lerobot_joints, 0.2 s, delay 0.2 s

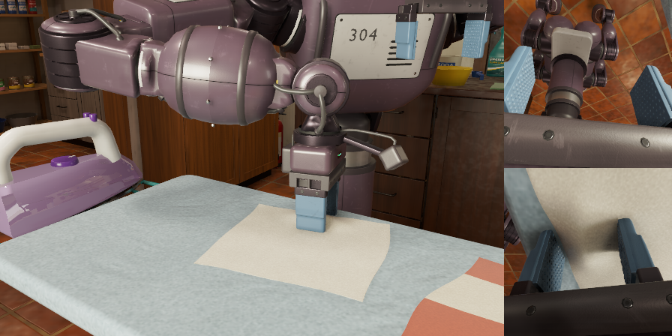R joints 70 72 -61 127 76 -84 14, 523 -220 892, 2 0 -100, 84 -54 2, 53. L joints 112 41 -64 121 -76 96 -74, 457 -25 1105, 0 0 -100, 0 -100 0, 94. Torso joints 171. Camera 1089 -403 1145, -94 15 -30, 16 99 -1
{"right_j1.pos": 70.1, "right_j2.pos": 71.5, "right_j3.pos": -61.3, "right_j4.pos": 127.0, "right_j5.pos": 75.6, "right_j6.pos": -84.0, "right_j7.pos": 14.1, "right_grip.pos": 57, "left_j1.pos": 111.5, "left_j2.pos": 41.1, "left_j3.pos": -64.0, "left_j4.pos": 121.0, "left_j5.pos": -76.4, "left_j6.pos": 95.6, "left_j7.pos": -74.4, "left_grip.pos": 100, "t1.pos": 171.3}

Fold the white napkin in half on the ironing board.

{"right_j1.pos": 69.9, "right_j2.pos": 71.8, "right_j3.pos": -61.1, "right_j4.pos": 125.5, "right_j5.pos": 75.7, "right_j6.pos": -83.4, "right_j7.pos": 12.7, "right_grip.pos": 42, "left_j1.pos": 111.6, "left_j2.pos": 41.1, "left_j3.pos": -64.0, "left_j4.pos": 120.9, "left_j5.pos": -76.3, "left_j6.pos": 95.7, "left_j7.pos": -74.4, "left_grip.pos": 100, "t1.pos": 170.8}
